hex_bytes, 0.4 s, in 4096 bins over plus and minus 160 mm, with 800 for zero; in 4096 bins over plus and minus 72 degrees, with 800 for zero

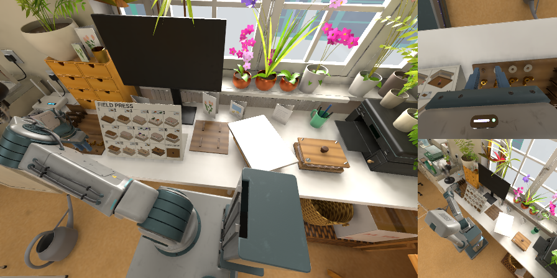R -645 705 476, 1 100 0, -99 1 11, 36. Base. Head -80 53. Camera 774, 0 80 61, 100 0 0

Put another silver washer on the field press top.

73591489F800800800AD5800800800800800
